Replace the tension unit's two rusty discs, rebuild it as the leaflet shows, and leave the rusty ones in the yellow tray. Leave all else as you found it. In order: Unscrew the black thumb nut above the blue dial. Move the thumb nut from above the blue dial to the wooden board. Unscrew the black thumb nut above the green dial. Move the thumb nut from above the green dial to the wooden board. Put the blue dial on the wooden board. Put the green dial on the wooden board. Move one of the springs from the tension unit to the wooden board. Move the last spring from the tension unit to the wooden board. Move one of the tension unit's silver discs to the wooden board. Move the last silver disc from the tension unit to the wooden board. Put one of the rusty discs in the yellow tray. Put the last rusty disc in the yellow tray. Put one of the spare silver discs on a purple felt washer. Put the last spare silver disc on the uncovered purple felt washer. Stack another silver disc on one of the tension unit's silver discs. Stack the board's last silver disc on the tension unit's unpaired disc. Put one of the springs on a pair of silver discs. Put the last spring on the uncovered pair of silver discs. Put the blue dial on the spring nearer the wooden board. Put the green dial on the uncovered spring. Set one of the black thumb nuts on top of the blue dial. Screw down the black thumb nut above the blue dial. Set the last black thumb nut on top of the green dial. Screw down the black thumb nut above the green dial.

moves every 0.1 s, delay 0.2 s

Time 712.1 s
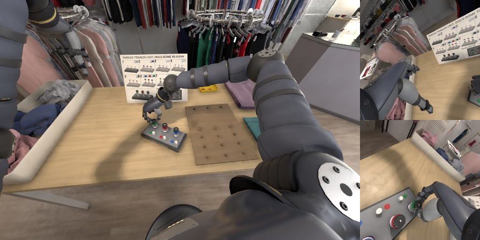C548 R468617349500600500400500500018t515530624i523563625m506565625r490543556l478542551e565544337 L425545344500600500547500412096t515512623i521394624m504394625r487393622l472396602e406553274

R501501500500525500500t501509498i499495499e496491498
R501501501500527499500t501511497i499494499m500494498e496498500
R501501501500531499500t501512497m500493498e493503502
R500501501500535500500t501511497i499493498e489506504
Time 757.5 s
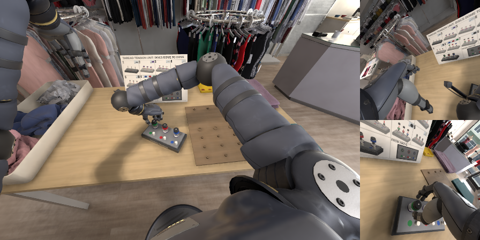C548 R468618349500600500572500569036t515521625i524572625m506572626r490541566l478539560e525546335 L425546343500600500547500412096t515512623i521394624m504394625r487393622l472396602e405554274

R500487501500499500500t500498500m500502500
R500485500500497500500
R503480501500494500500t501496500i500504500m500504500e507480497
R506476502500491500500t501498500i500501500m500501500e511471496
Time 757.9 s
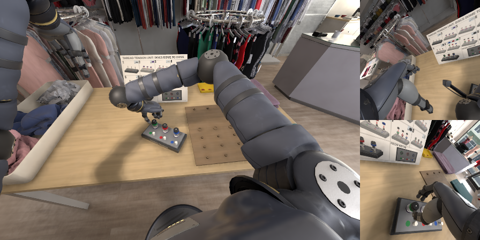C548 R468614349500600500572500569038t514521625i524573626m506573626r490541566l478539560e526543335 L425546343500600500547500412096t515512623i521394624m504394625r487393622l472396602e405554274

R512475503500489500500t500493500i500507500m500507500e519473498
R519476504500487500500t500498500i500501500m500501500
R529481505500485500500t500491500i500509500m500509500
R537486507500484500500t500499500i500501500m500501500
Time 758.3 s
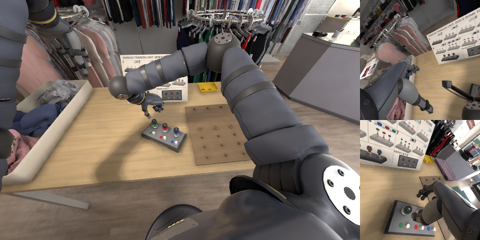C548 R471604350500600500563500578045t515517625i524577626m506577626r490541566l478539560e532533334 L425546343500600500547500412096t515512623i521394624m504394625r487393622l472396602e406553274

R541490508500484500500t500491500i500509500m500509500
R542492507500484500500t500498500i500502500m500502500e557496494
R543491507500483499500t500490500i500509500m500509500e560498490
R543489507500483499500t500497500i500503500m500503500e562504486
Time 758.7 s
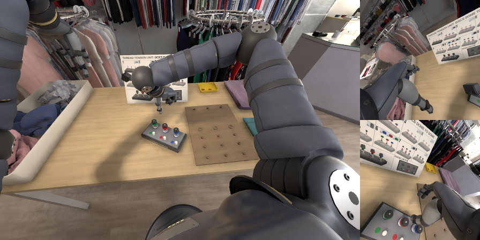C548 R485597353499600500542500591057t515511625i524583626m506583626r490541566l478539560e553529335 L425546343500600500547500412096t515512623i521394624m504394625r487393622l472396602e405554273

R543490507500484500500t500490499i500510499m500510499e562509482
R543491507500484500500t500496499i499504499m500504499e561514477
R542491506500484500500t500489500i499510500m500510500e558518474
R540491505500484500500t500497500i500502500m500501500
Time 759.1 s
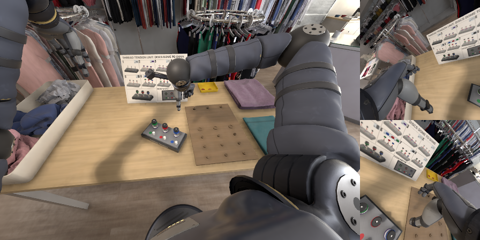C548 R505593356500600500518500598073t515503625i524591626m506591626r490541566l478539560e580530329 L425546343500600500547500412096t515512623i521394624m504394625r487393622l472396602e406553274

R535491505500486500500t500493499i500507500m500508500
R530492505500489499500t500497500i500504500m500505500
R523493505500491499500t500494499i500506499m500507500
R517494504500493500500t500498500i500501500m500502500
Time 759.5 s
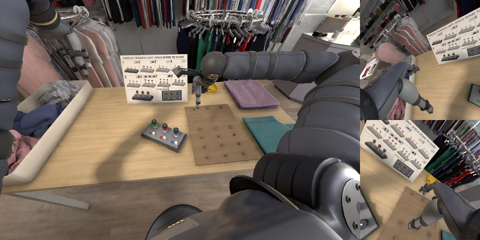C548 R522589359499600500494500600089t515495624i524600626m506598626r490541566l478539560e603540317 L425546343500600500547500412096t515512623i521394624m504394625r487393622l472396602e405554274

R512496503500495500500t500497499i500502499m500503499
R508498501500497500500m500502500
R504499500
hold
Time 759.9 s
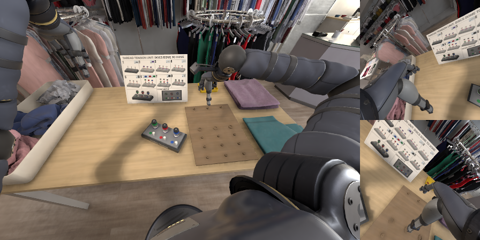C548 R531587361500600500483500598096t515489623i524604625m506605625r490541566l478539560e612546310 L425546343500600500547500412096t515512623i521394624m504394625r487393622l472396602e405554274

hold
hold
hold
hold
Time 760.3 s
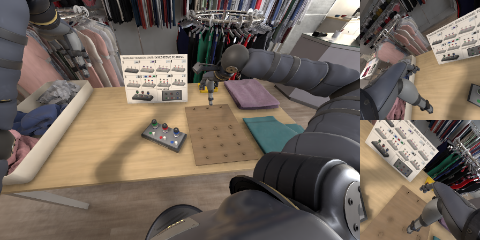C548 R532586361500600500482500598096t514488623i524606624m506606626r490541566l478539560e613547309 L425546343500600500547500412096t515512623i521394624m504394625r487393622l472396602e405554274

hold
hold
hold
hold
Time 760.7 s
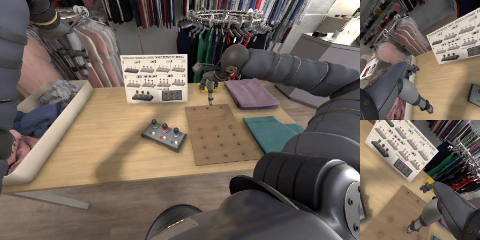C548 R532586361500600500482500598096t514488623i524606624m506606626r490541566l478539560e612547309 L425546343500600500547500412096t515512623i521394624m504394625r487393622l472396602e405554274

hold
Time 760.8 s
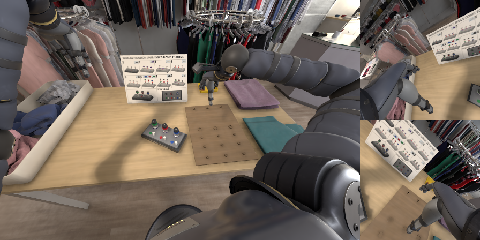C548 R532586361500600500482500598096t514488623i524606624m506606626r490541566l478539560e612547309 L425546343500600500547500412096t515512623i521394624m504394625r487393622l472396602e405554274

hold
hold
hold
hold
R500500500
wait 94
done
